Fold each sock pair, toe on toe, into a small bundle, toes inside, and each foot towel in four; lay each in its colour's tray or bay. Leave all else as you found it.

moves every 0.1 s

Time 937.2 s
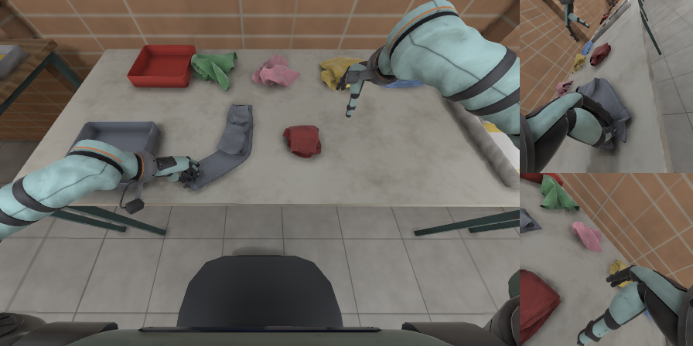C563 R553575347500600500501500600080t513490603i518589604m503590605e612547280 L450605305504600503422506438001t513465602i517452604m503450604e369568249 E500549

Li500506498m500502499
Lt501492497i500507498m500502499
Lt501491497m501503500
L501500500
hold
L500500500t501490496i500508497m500502499
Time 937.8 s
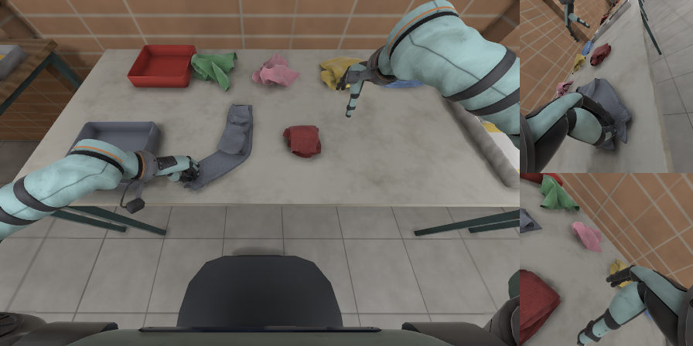C563 R553575347500600500501500600080t513490603i518589604m503590605e612547280 L450605306505600503422506438000t513465602i518452604m504452604e369569250 E500549

L500498500m500502499
L501491501
L503484502i499508497
L504479502
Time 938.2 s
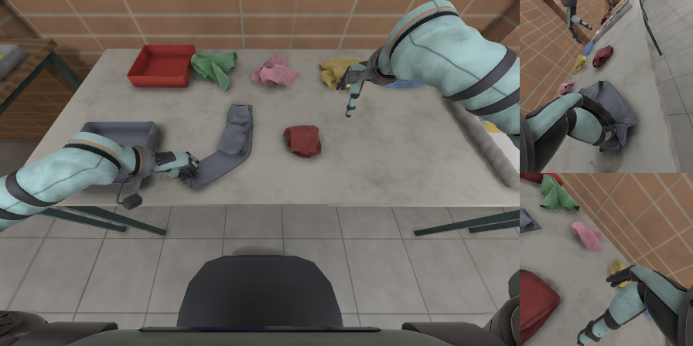C563 R553575347500600500501500600080t513490603i518589604m503590605e613547280 L451601306504600503422505438000t514464602i518452604m504452604e369566252 E500549

L503479500
L501487499
hold
hold
hold
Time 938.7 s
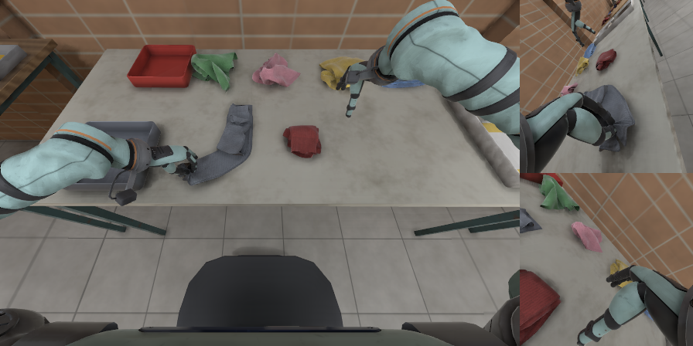C563 R553575347500600500501500600080t513490603i518589604m503590605e613547280 L451597307504600503422505438000t514464602i518452604m504452604e368563254 E500549

L508488505499497501500
L516477511498494502500
L518473514498494502500
L517474515498493502500
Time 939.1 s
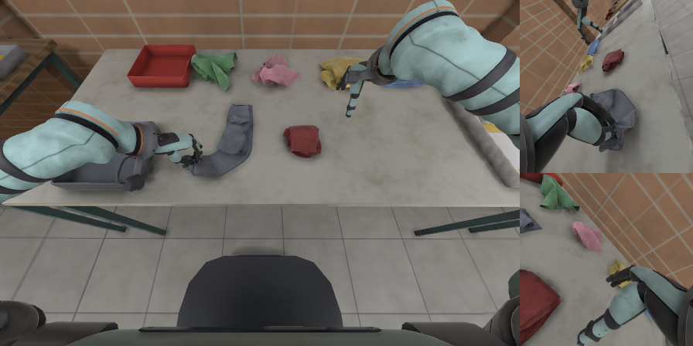C563 R553575347500600500501500600080t513490603i518589604m503590605e612547280 L456589311502600501426502432000t513464602i518452604m504452604e373560265 E500549

L518478518499492501500
L520482521500491500500e523499534
L521483523500490500500e526499534
L521483523501490500500
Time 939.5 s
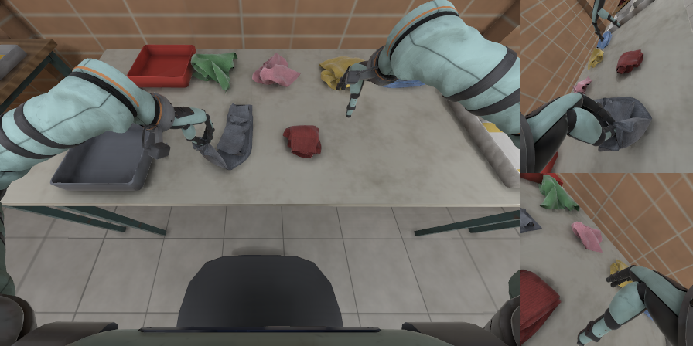C563 R553575347500600500501500600080t513490603i518589604m503590605e613547280 L465581320500600499437500423000t513464602i518452604m504452604e383557280 E500549

L520488523501489500500
L517495522501489500500
L515499522501489500500
L515502522501489500500
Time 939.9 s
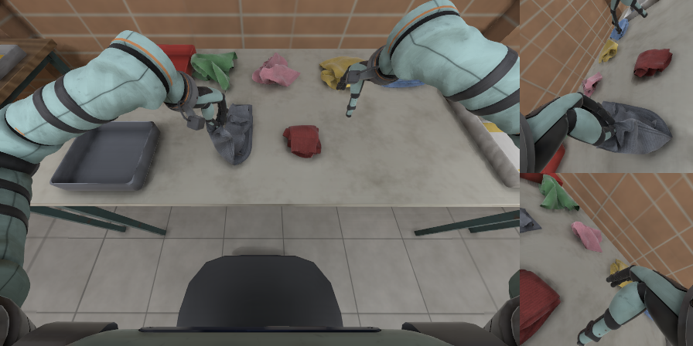C563 R553575347500600500501500600080t513490603i518589604m503590605e612547280 L473578331500600500450500413000t513464602i518452604m504452604e393555291 E500549

L512508522501489499500
L509514523501489499500
L508516522501489500500i499508497
L507518521501489500500
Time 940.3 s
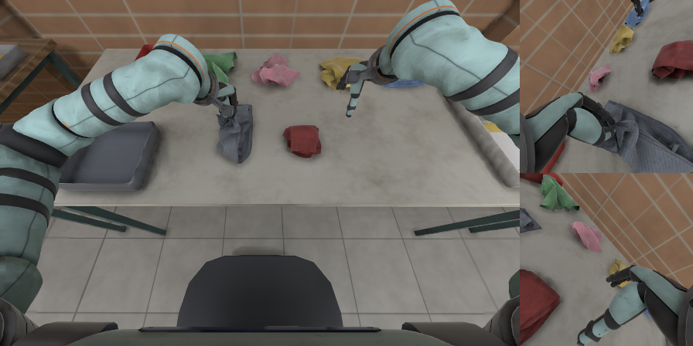C563 R553575347500600500501500600080t513490603i518589604m503590605e612547280 L479584341500600500466500406000t513464602i518452604m504452604e402558296 E500549

L505518516501490500500
L502517511501492500500
L501517509500493500500
L501516507500494500500
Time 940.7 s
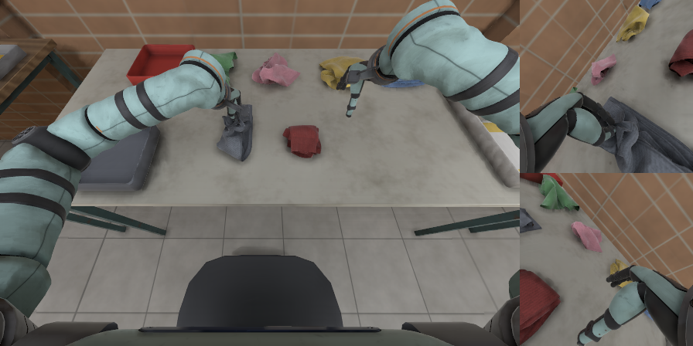C563 R553575347500600500501500600080t513490603i518589604m503590605e612547280 L480592347500600499479500402000t512464602i517453604m504452604e407562297 E500549

L500513505
L500511502501499500500
L500509501
L500507501
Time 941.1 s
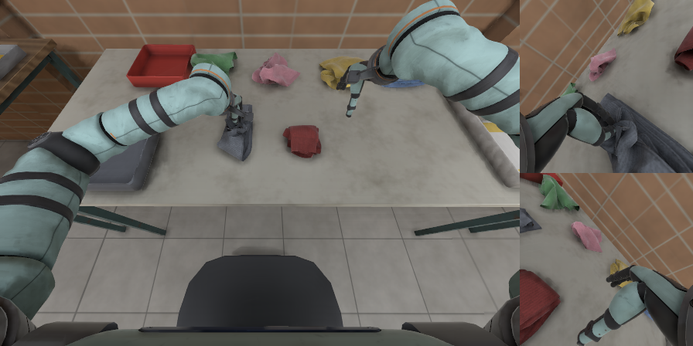C563 R553575347500600500501500600080t513490603i518589604m503590605e612547280 L481598349500600500482500402000t512464602i517453604m504452604e408565297 E500549

L500503502t502494498i500506498m500501500
L501500502t501503501i500499500m500497501
L501498502t500510502i500495501m499495501
L501498503t500510502
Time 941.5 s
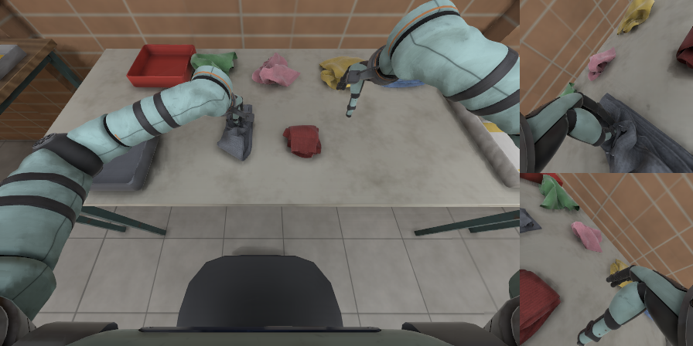C563 R553575347500600500501500600080t513490603i518589604m503590605e612547280 L481599351500600500482500402004t513467603i517451604m504450605e409566297 E500549

L501498503t500513502i500491501m500493501
L500497503t500505500i500497500m500498500
L500497503t500507500i500493500m500494500
L500498503t500506500i500494500m500494500
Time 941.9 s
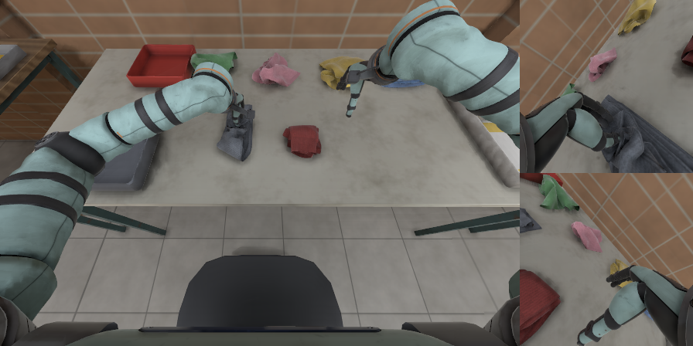C563 R553575347500600500501500600080t513490603i518589604m503590605e612547280 L482599353500600500482500402020t513477604i517444605m503445605e410566298 E500549

L501498504t500505500
L501497505
L501497505
L500495505
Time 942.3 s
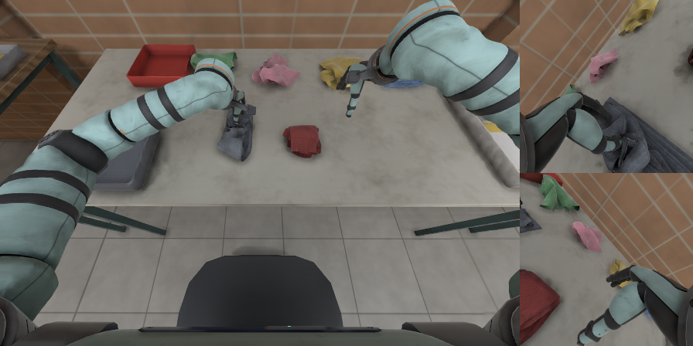C563 R553575347500600500501500600080t513490603i518589604m503590605e612547280 L482598355500600500482500402030t512482604i517439605m503439605e412565298 E500549

L498488506
L497480507
L497477508
L498478510
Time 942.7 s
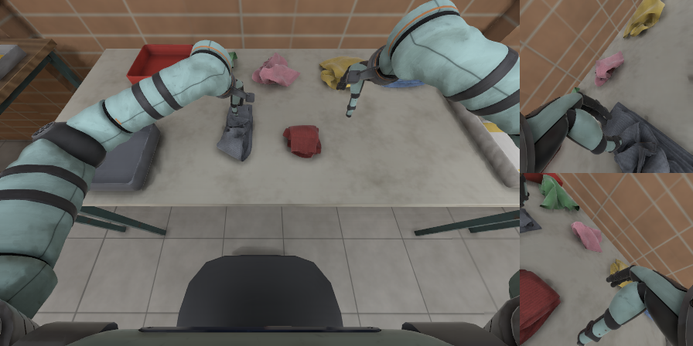C563 R553575347500600500501500600080t513490603i518589604m503590605e612547280 L482591359500600500482500402031t512482604i517439605m503439605e413561300 E500549

L500487517500497500500
L502496524500495500500
L501500526501494500500
L500500524501495500500
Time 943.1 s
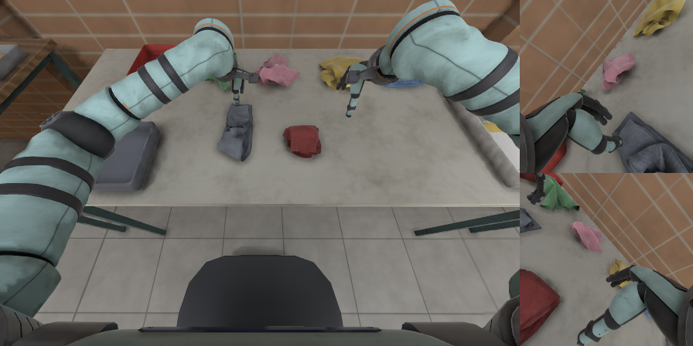C563 R553575347500600500501500600080t513490603i518589604m503590605e612547280 L482589369500600500488500401031t512482604i517439605m503439605e419558303 E500549

L499499514501497500500
hold
hold
hold
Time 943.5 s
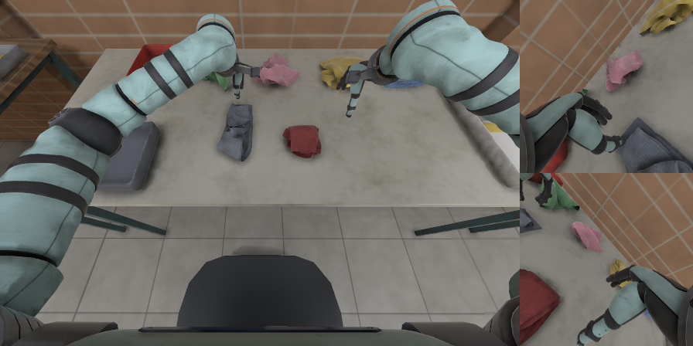C563 R553575346500600500501500600080t513490603i518589604m503590605e612547279 L482589372500600500490500400031t512482604i517439605m503439605e422558303 E500549

hold
L500499499
L500503499t500499500i500501500m500501500
L500510498499499500500
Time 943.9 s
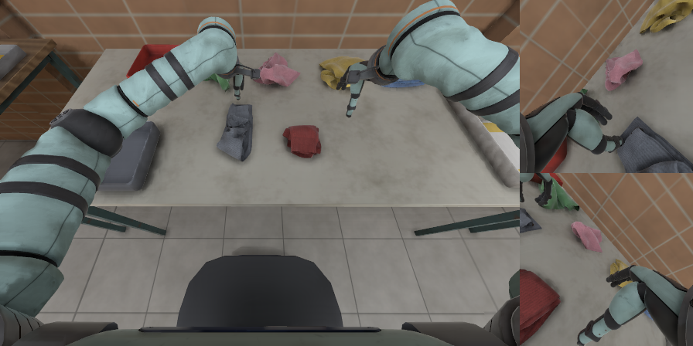C563 R553575347500600500501500600080t513490603i518589604m503590605e612547280 L482590373500600500490500400030t512482604i517439605m503439605e422558303 E500549

L499516498498498500500t500497500
L498518498t501493499i500504499m500502499
L497517497499499500500t500499500i500501500m500501500
L497517497499498500500t500495499i500504499m500502499
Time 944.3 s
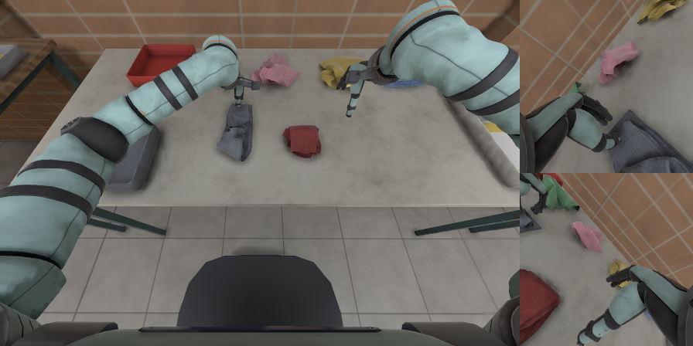C563 R553575346500600500501500600080t513490603i518589604m503590605e612547280 L482598372500600498493498400024t513478604i517442605m503441605e422562302 E500549

L498514498t500502501i500500501m500501501
L499511498499500500500t500498500i500501500m500501500
L500509499t500502501i500499501
L499507500
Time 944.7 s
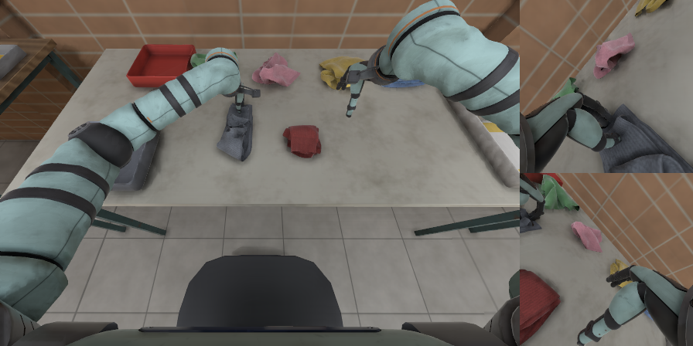C563 R553575346500600500501500600080t513490603i518589604m503590605e612547280 L481604372500600496494496400023t513477604i517442605m503442605e423565302 E500549

L499504499t500502500
L498503499
Lt500502500m500500501
hold
Lt500502500i501499500
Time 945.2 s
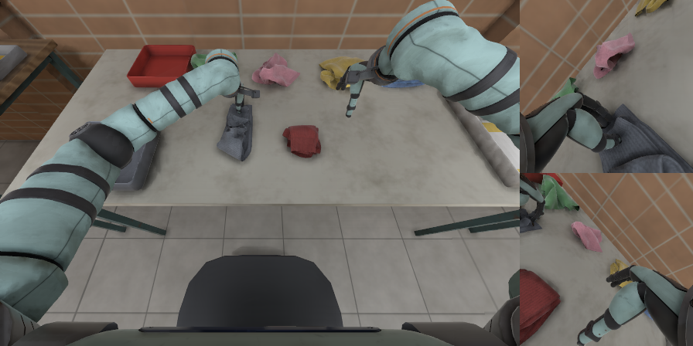C563 R553575347500600500501500600080t513490603i518589604m503590605e612547280 L481605372500600497494497400023t513479604i518443605m504443605e423565302 E500549

hold
Li501498500m500499501
L499503498t500499500i500501500m500501500
Lt500493499i499505499m500502499
L499502497t501487497i499509498m500504499
Lt501485496i500509498m500505499
Li500507498
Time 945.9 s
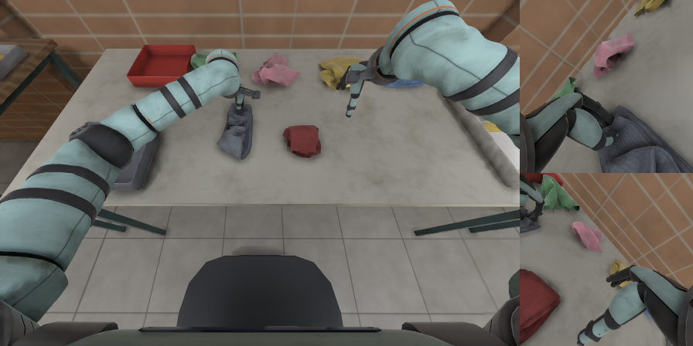C563 R553575347500600500501500600080t513490603i518589604m503590605e612547280 L481605372500600497494497400009t513470602i517450604m504447604e423565302 E500549

Lt501492498i500505499m500504500
L499501498t501493498
Li500505499m500503500
L498501498t501492497i500506498m500503499
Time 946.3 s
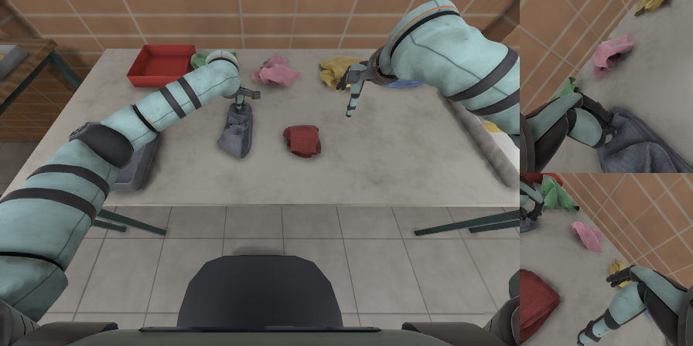C563 R553575347500600500501500600080t513490603i518589604m503590605e612547280 L481605372500600497494497400004t513467602i518451604m504450604e423565302 E500549

Li500507498m500503499
L498501497t501492497m500503499
hold
L499501497t501491497i499507498m500504499
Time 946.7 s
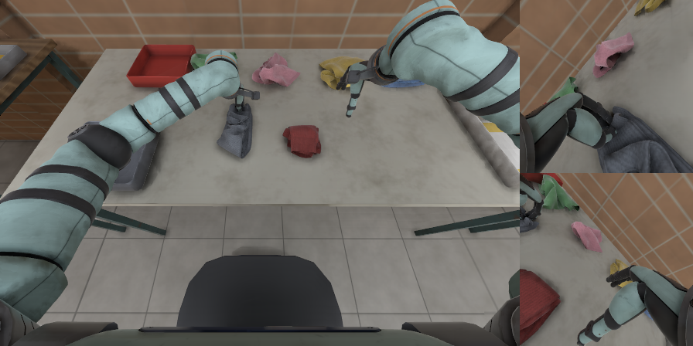C563 R553575347500600500501500600080t513490603i518589604m503590605e612547280 L481605371500600497494497400003t514467602i518452604m504450604e422565301 E500549

hold
hold
Lt501490497i500508497m500504499
L499497498
L499490497
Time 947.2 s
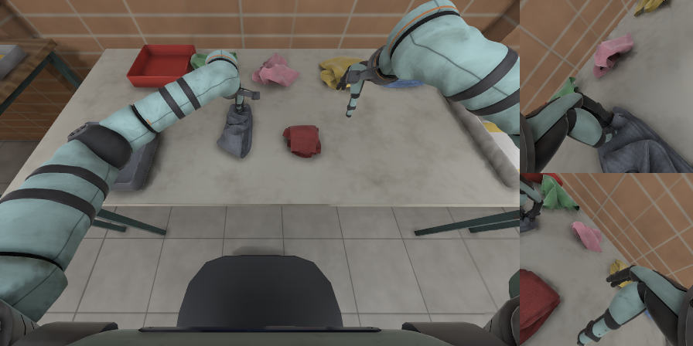C563 R553575347500600500501500600080t513490603i518589604m503590605e612547280 L481604371500600497494497400003t513467603i518452604m503451604e422565301 E500549

L499483497t501489496
L499480496i499508497m500504498
L499484497
L499491498
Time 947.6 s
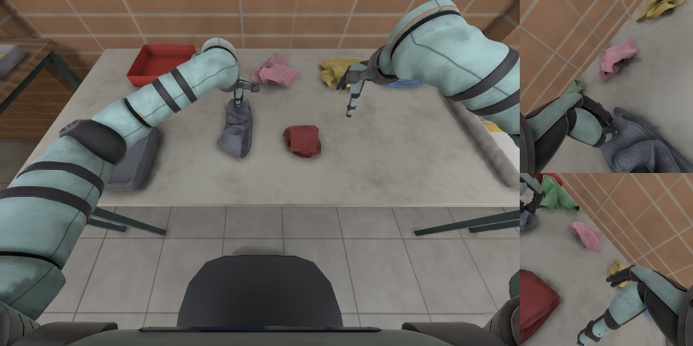C563 R553575346500600500501500600080t513490603i518589604m503590605e612547280 L481598370500600497494497400002t513467603i518453604m503452604e421563302 E500549

hold
hold
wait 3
L499499498
hold
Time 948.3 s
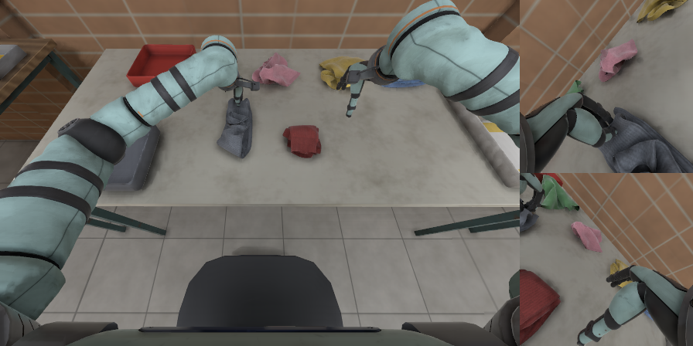C563 R553575346500600500501500600080t513490603i518589604m503590605e612547280 L481598369500600496494496400002t513467603i518453604m503452604e421562302 E500549

hold
L499498499
hold
L499496498
L499488494501500500500
L499480489502500500500
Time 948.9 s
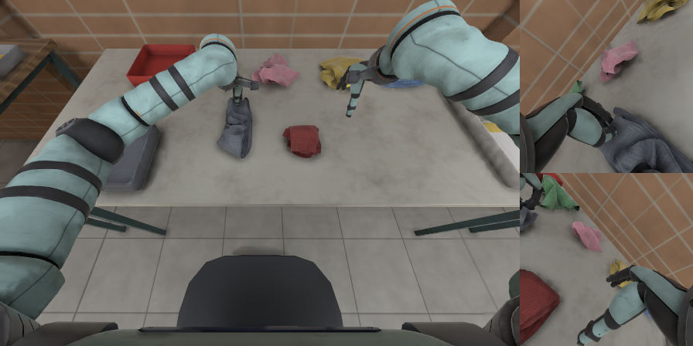C563 R553575346500600500501500600080t513490603i518589604m503590605e612547279 L481595369500600497494497400002t513467603i518453604m503452604e420562302 E500549

L499476487502500499500
L498475487502499499500
L498476483501500500500
L498479479
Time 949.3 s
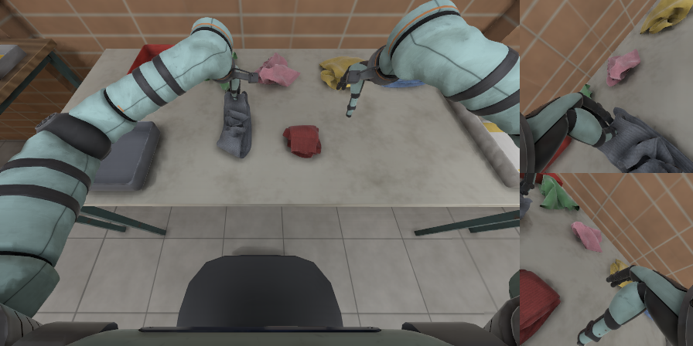C563 R553575347500600500501500600080t513490603i518589604m503590605e612547280 L480585363500600500494500400002t513467603i518453604m503452604e416558302 E500549

L498483477
L497486476
L498493476
L499500477
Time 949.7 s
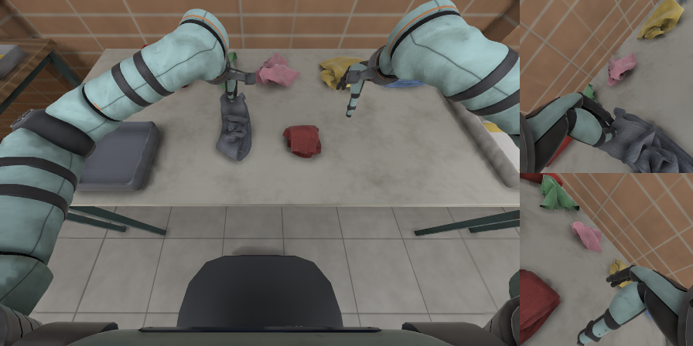C563 R553575347500600500501500600080t513490603i518589604m503590605e612547280 L479580353500600501494501400002t513467603i518453604m503452604e411556301 E500549

L498502477
L497503477
L498508477
L498513478
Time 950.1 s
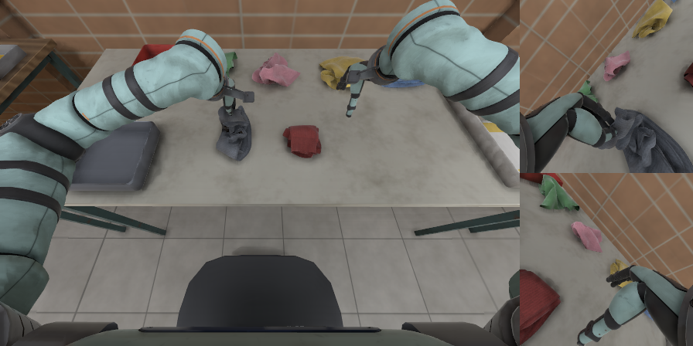C563 R553575347500600500501500600080t513490603i518589604m503590605e612547280 L479582344500600501494501400002t513467603i518453604m503452604e407557299 E500549

L499515480
L499514482
L499514484
L499513487
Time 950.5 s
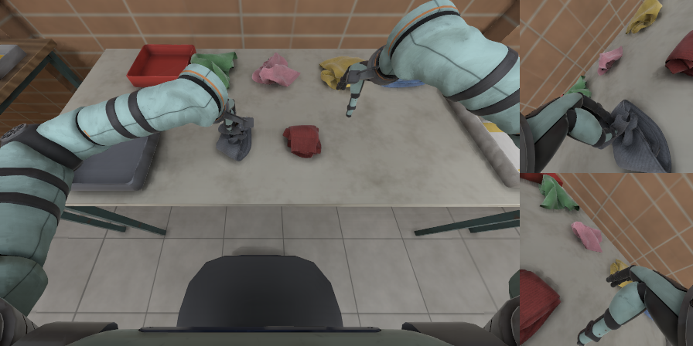C563 R553575347500600500501500600080t513490603i518589604m503590605e612547280 L478590335500600500494500400002t513467603i518453604m503452604e404560297 E500549

L498513489
L498512491
L499507494
hold
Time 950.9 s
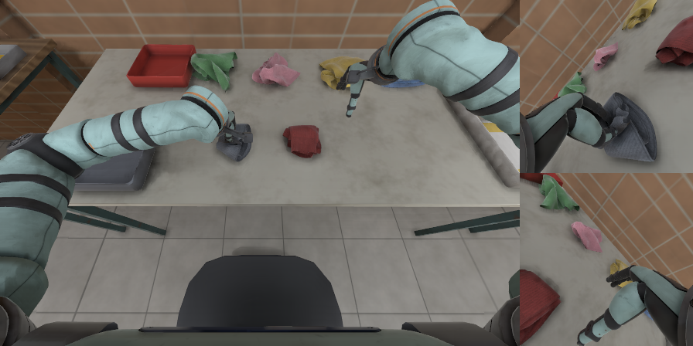C563 R553575347500600500501500600080t513490603i518589604m503590605e612547280 L478595332500600500494500400002t513467603i518453604m503452604e403564295 E500549

hold
hold
L500499498t501491497i500507498m501503500
L500499496t501492497i500506498
L500499495t500495499i500503499m500501500
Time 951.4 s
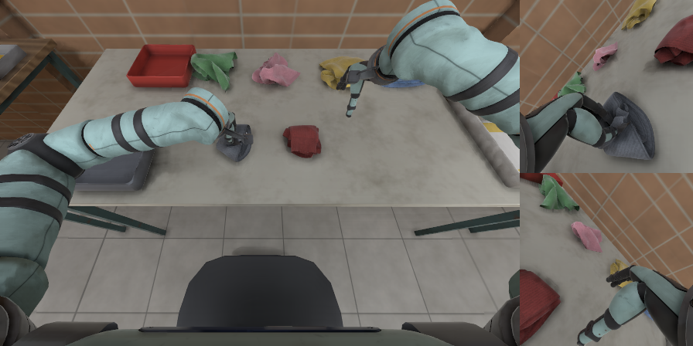C563 R553575347500600500501500600080t513490603i518589604m503590605e612547280 L478596331500600500494500400002t513467603i518453604m504453605e403564295 E500549

L500498494t500501500i500498500m500497500
L500498494t499509501i500491501m500492500
L500498494t499506501i500495501m500496501
L500498494t499511501i500491501m500492501
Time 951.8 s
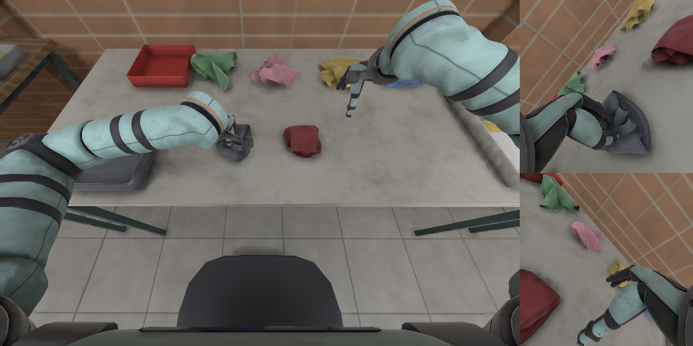C563 R553575347500600500501500600080t513490603i518589604m503590605e612547280 L478595329500600500494500400014t513473604i518447605m504447605e403563295 E500549

L499498495t500504500i500497500m500497500
L499498495t500508500i500493500m500493500
L500497495t500507500i500493500m500493500
L500497494
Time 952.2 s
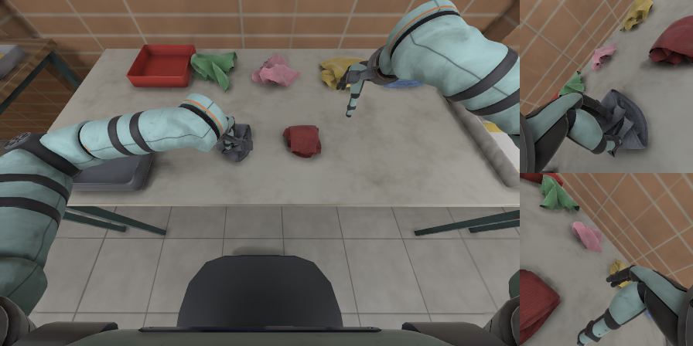C563 R553575347500600500501500600080t513490603i518589604m503590605e612547280 L478595327500600500494500400028t512481604i518440605m504440605e403563295 E500549

L500497492
L500496491
L499496491
L499497491
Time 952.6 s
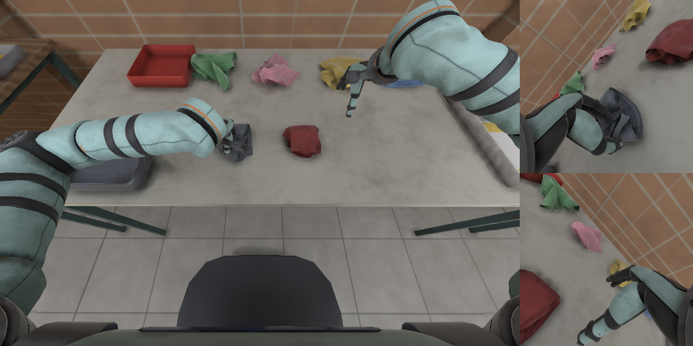C563 R553575347500600500501500600080t513490603i518589604m503590605e612547280 L478594323500600500494500400035t512484604i518437606m504437605e402562295 E500549

L498495491500501500500t501502500i500498500m500498500
L492489493500507500500t501506500i500494500m500494500
L486483494500513500500t500502500i500498500m500498500
L483480494500516500500t500506500i500494500m500494500
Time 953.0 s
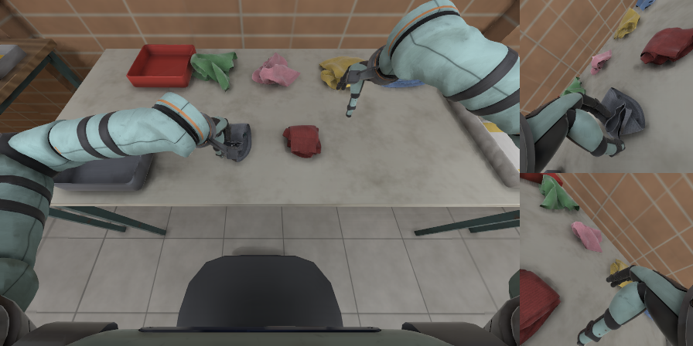C563 R553575347500600500501500600080t513490603i518589604m503590605e612547280 L473589321500600500480500402042t513488604i518433606m504433605e397560292 E500549

L483479494500516500500t500502500i500499500m500498500
L484477494500516500500t500507500i500493500m500493500
L485478494500515500500t500511500i500489500m500489500
L491486496500510500500t500512500i500489500m500489500
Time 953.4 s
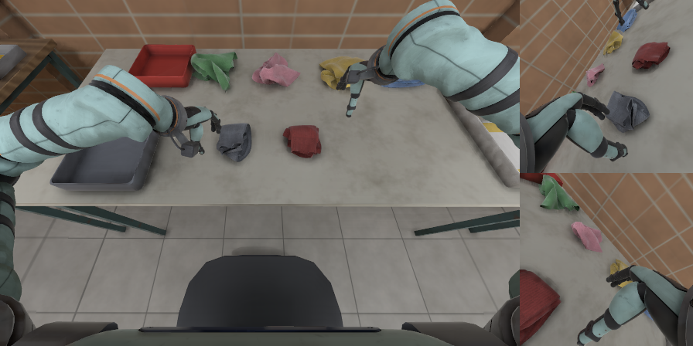C563 R553575347500600500501500600080t513490603i518589604m503590605e613547280 L467580319500600501458501409060t512497605i518424606m504424606e386555285 E500549

L497495499t500508500
hold
hold
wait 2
Lt500501500i500498499
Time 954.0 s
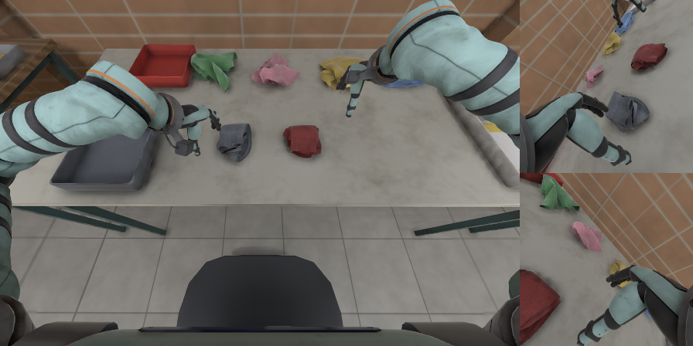C563 R553575347500600500501500600080t513490603i518589604m503590605e612547280 L466580319500600500457500410070t512502605i518419606m504419606e385555284 E500549

Lt500508498i500490496m500495498
Lt499518494i500480491m500486495
Lt500524489i500476488m500476490
Lt499521487i500481488m500476487
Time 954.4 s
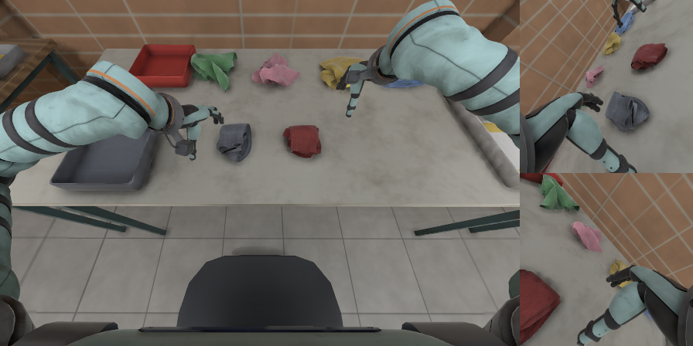C563 R553575347500600500501500600080t513490603i518589604m503590605e612547280 L466580319500600500457500410081t512522598i518398596m503401599e385555284 E500549

Lt499513490i500488492
Lt501505494m500492494
Lt501502497
hold
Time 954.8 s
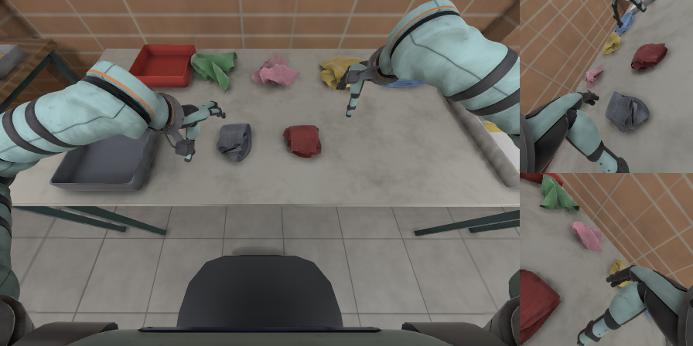C563 R553575347500600500501500600080t513490603i518589604m503590605e612547280 L466580319500600500457500410081t513531590i518390590m503390591e385555284 E500549

L501500501500504500500t501500500i500501500m500501501
L504502506500511500500t500500501m500501501e504515499
L507504509500516500500t500499501i499503502
L507505510500518500500t500496502i499504503m500501500
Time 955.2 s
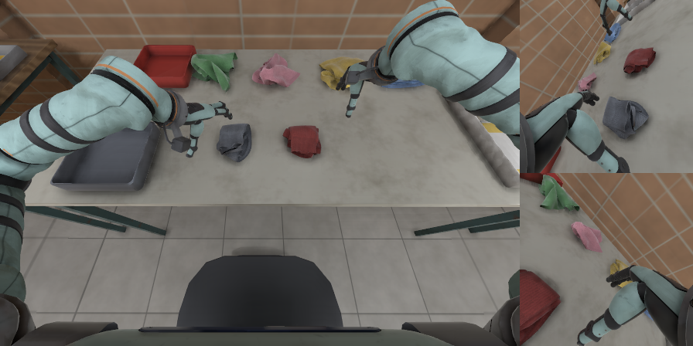C563 R553576347500600500501500600080t513490603i518589604m503590605e612547280 L469582322500600500441500419081t513530590i518392591m503391592e387559284 E500549

L506505510501518500500t500499501i499500500
L506504509501517500500t500496503i500501501m500502502
L506505508500517500500t500500501i500501501
L507504508500517499500m500499500
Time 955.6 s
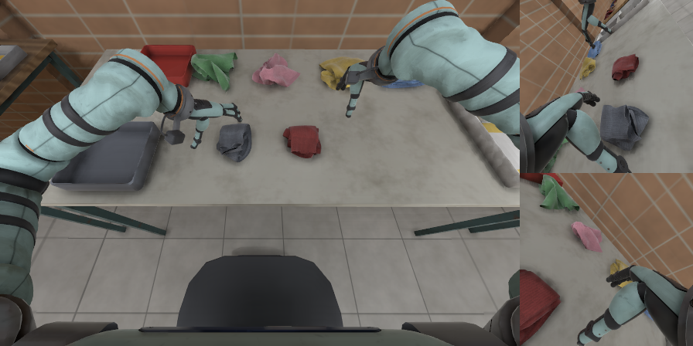C563 R553576347500600500501500600080t513490603i518589604m503590605e612547280 L471585327500600500422500438081t513528592i517394593m503392593e389564285 E500549

L507503509500517499500t500496502i500504502m500501500
L506504509501518500500t500498501i501500500m500501501
L506504509501518500500i500502501m500502501
L506504509500517500500t500501500i500500501m500501502
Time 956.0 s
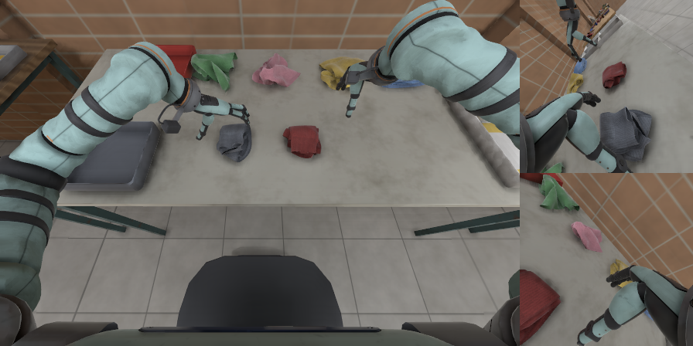C563 R553576347500600500501500600080t513490603i518589604m503590605e612547280 L475587331501600499408500462081t513526594i518396594m503393594e394567287 E500549

L507505509500517500500t500499502i500499500m500501501e517508509
L507504509501518500500t500498501i500502501m500502501e518508510
L507503509501518500500t500499500i500503502m500503502
L507504510500517500500t500499500i500502501m500501500
